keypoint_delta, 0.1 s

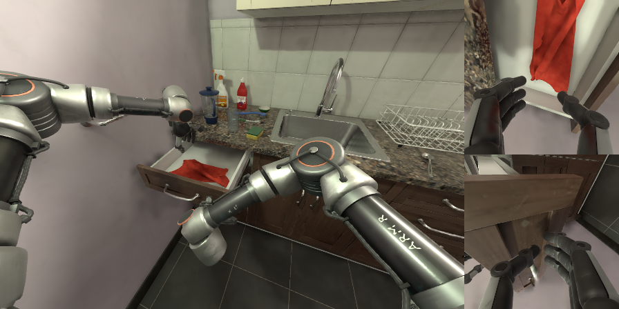R -95 547 393, -15 47 87, -1 88 -48, 5, tips 0 -12 144, 23 12 147, 0 11 147, -23 11 146. L -218 389 613, -9 96 25, -24 23 -94, 52, tips 0 36 145, 23 -34 147, 0 -34 147, -23 -34 147. Base. Head 9 36. Camera 621, 0 59 81, 100 0 0

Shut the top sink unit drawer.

R514501536500496502500504498t500499501i500500499 L501501501499500500499500500t500500500i500500500m500500500r500500500 B500500500
